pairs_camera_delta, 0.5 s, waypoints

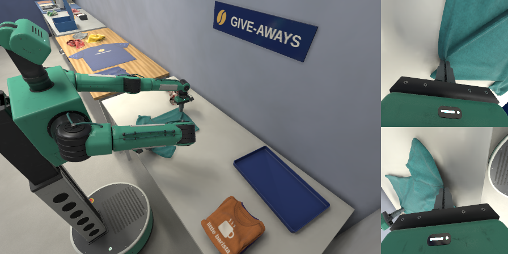R -255 133 1202, 41 43 80, -67 74 -5, 2. L -73 -130 1485, -13 78 62, -80 28 -52, 2. Base. Camera 950, 0 -73 -69

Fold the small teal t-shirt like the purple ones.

R: position x=+1 y=+0 z=+1 rotation rx=-0.1 ry=+0.0 rz=+0.0 grip=+18 | L: position x=-4 y=+2 z=+0 rotation rx=+1.7 ry=+1.7 rz=-1.8 grip=+22 | base forward=+0 left=+0 turn_left=+0.0
